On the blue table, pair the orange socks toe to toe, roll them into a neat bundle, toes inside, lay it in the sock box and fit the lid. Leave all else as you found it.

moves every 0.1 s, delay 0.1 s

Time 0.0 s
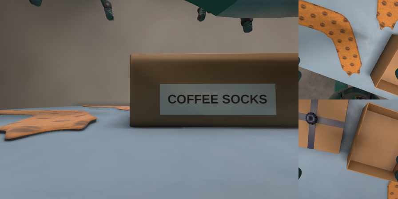C498 R551451312500600500405500468126t500425646i512574647m488574647e608420272 L459446308500600500595500532126t500575645i512426647m488426647e406423269 E481499

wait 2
R500501500 L500501500
Re502497500 Le498498500
Re503494500 Le497495499
Re503493500 Le497494498
Re503493501 Le497494499
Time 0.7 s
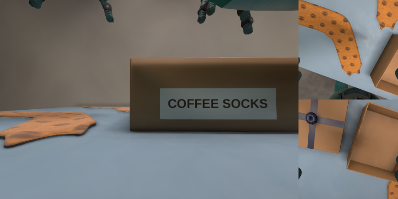C498 R551453312500600500405500468126t500425646i512574647m488574647e609420272 L459448308500600500595500532126t500575645i512426647m488426647e406424269 E481499

Re504492501 Le496493499
Re504490501 Le496492498
Re504489501 Le496491498
Re504488501 L500501500e496490498
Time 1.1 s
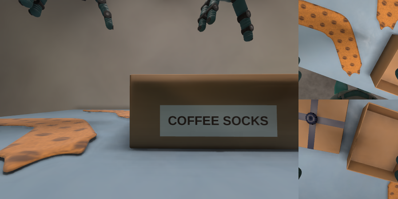C498 R551458312500600500405500468126t500425646i512574647m488574647e610421272 L459453308500600500595500532126t500575645i512426647m488426647e404426268 E481499

R500501500e505487501 Le495489498
Re505486501 Le495488498
Re504485501 Le495487498
Re504485501 Le496487498
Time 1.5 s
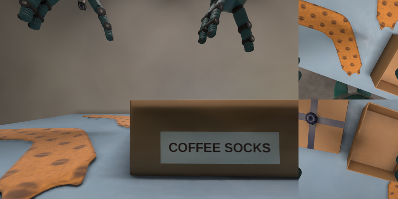C498 R551466311500600500405500468126t500425646i512574647m488574647e613423272 L460460308500600500595500532126t500575645i512426647m488426647e403428267 E481499

Re504485501 Le496487498
Re503484502 Le496487498
Re503483501 Le496487498
Re502482501 Le497486498
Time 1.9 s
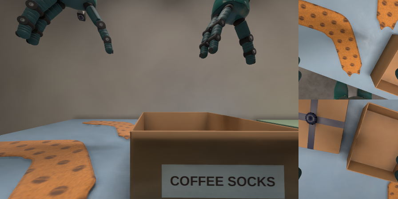C498 R551475311500600500405500468126t500425646i512574647m488574647e614425272 L460469307500600500595500532126t500575645i512426647m488426647e401431266 E481499

Re502481501 Le497486498
Re501480501 Le497485498
Re500478500 Le498484497
Re499477499 Le499484497
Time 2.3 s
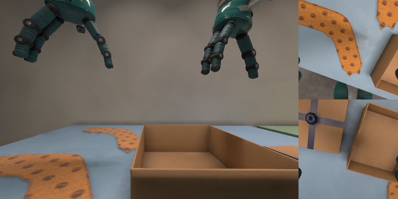C498 R552484309500600500405500468126t500425646i512574647m488574647e616426271 L460479306500600500595500532126t500575645i512426647m488426647e400435264 E481499

Re497475499 Le499484497
Re496474499 Le500483496
Re495474499 Le501484496
Re495476499 Le501486497
